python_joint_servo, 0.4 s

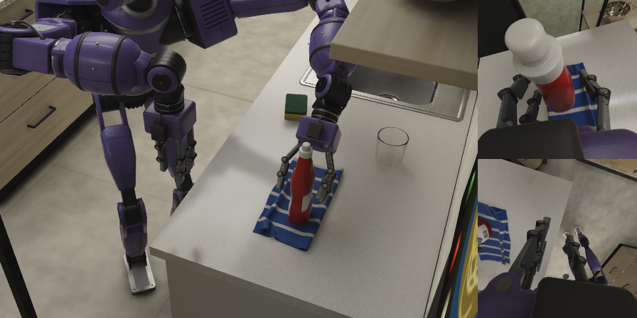R joints 141 60 -94 91 -66 87 -78, 607 -59 165, 0 0 -100, -68 -73 0, 40. L joints -45 133 63 89 145 -26 -45, 724 207 102, 53 -55 -64, -72 -69 0, 89. Torso joints 376. Camera 1619 -305 1068, -71 28 -65, 37 93 0
right.servo_j([2.468, 1.040, -1.642, 1.596, -1.150, 1.526, -1.363])
right.gripper.move(0.040)
left.servo_j([-0.781, 2.316, 1.102, 1.555, 2.539, -0.448, -0.778])
left.gripper.move(0.089)
torso.move(0.376)

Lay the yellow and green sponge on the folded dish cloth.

right.servo_j([2.470, 1.040, -1.642, 1.599, -1.150, 1.526, -1.361])
left.servo_j([-0.740, 2.286, 1.090, 1.574, 2.518, -0.474, -0.754])
left.gripper.move(0.092)
